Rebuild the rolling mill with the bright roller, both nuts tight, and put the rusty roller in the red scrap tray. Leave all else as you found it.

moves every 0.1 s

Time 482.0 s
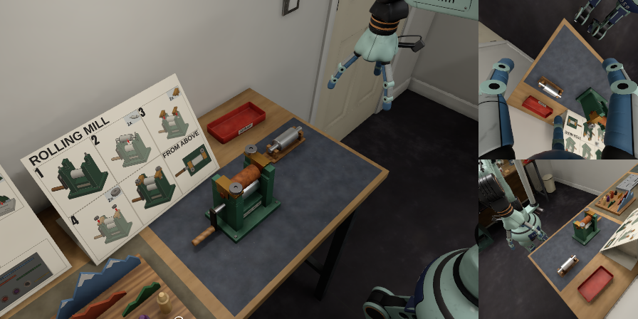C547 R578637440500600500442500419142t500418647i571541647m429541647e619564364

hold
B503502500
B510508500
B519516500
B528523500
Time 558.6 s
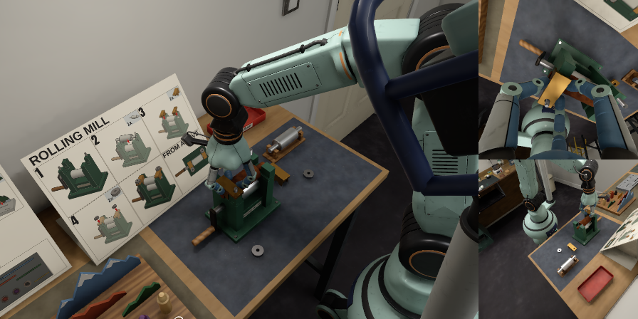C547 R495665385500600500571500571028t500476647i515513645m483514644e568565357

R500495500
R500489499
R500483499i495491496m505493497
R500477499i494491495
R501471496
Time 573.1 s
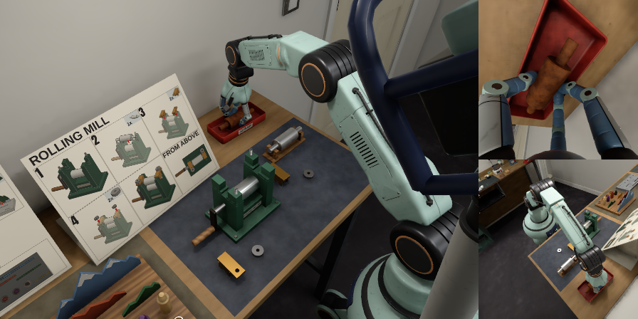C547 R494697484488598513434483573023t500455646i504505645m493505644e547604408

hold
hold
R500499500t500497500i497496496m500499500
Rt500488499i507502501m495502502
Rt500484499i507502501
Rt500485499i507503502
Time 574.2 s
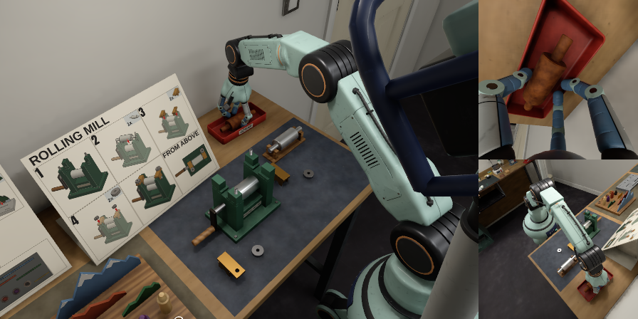C547 R495697484489599512434483573037t500448647i512507647m488507646e547605408

Rt500515499
Rt500513499i499499500
Rt500507499m500499500
R500500500t500501499
R500494500t500499500i500499500m500499500
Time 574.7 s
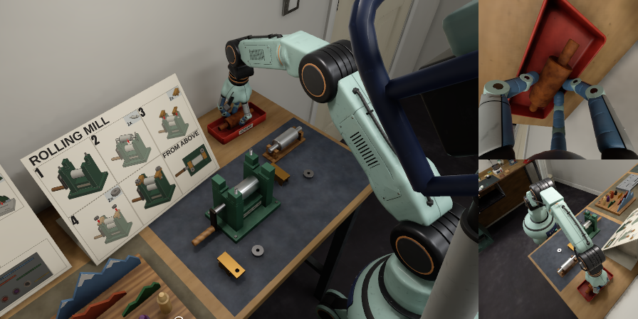C547 R495697484489599512434483573033t500457646i513509648m488509647e547604408

R500487500t500498500i501500499m499500499
R500479500t500496501i503501500m497502500
R502473498t500494501i514508500m486508500
R513472491500499499500t500498500i518510500m482510500
R527472481498499498500t500503500
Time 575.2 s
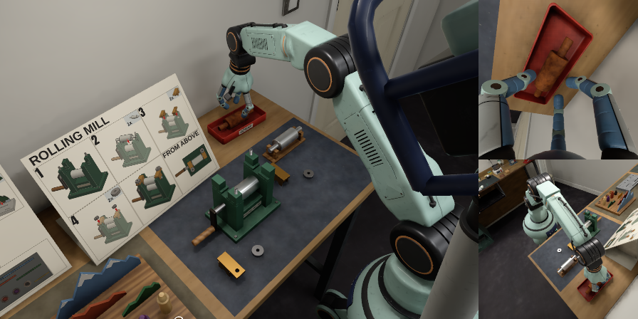C547 R497685482489599513433483573051t500452647i522514647m478514647e549598404

R540482472496499496500t500507499
R547493466494498495500t500509500
R547499466494497494500t500508500
R544500468494498494500
R538501473495498495500t500503500
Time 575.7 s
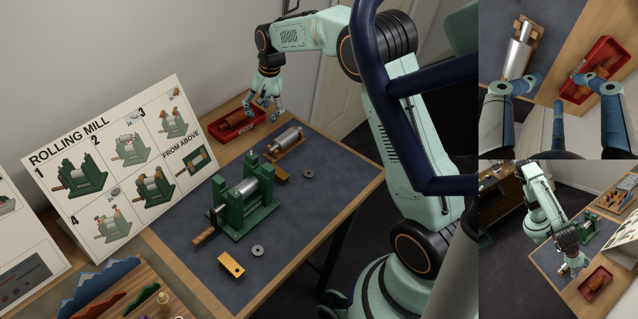C547 R521680466496600504430494571057t500463647i531518647m469518647e560582393

R531502478496498496500
R522502484
R516503489498500498500
R508502494
hold
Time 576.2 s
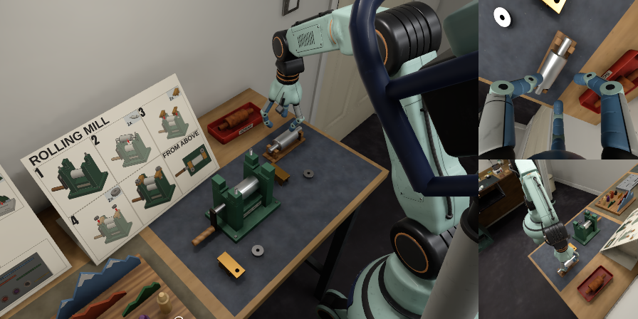C547 R532681457500600500429500570056t500464647i531518647m469518647e564577388

hold
hold
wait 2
R500500501
hold
hold
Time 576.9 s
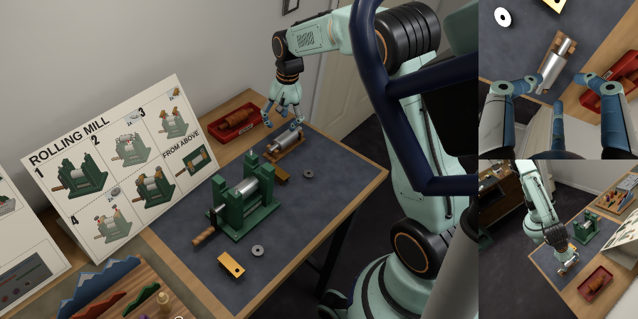C547 R532681458500600500429500570056t500464647i531518647m469518647e564577388

hold
Rt500484501i494496501m506496501
hold
Rt500485500i493496501m506496501
Rt500493499i492495499m508495499
Ri492495499m508495499
